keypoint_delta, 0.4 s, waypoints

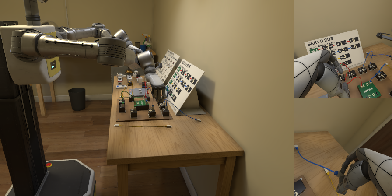R 63 390 1008, 1 100 1, 46 0 -89, 0, tips 18 40 121, 23 62 123, 7 48 68, -11 46 61. L -50 273 1324, 5 91 -42, -99 0 -12, 15, tips 16 -28 122, 18 -73 123, 7 -47 80, -11 -44 71. Base. Camera 1285, 0 35 94, 100 -1 0

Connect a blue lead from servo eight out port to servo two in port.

R535430505498500499498500499t505518492i499482489m500500500r500500500 L500501500504500502495500501t500499500i500501500m500500500r500500500 B500500500
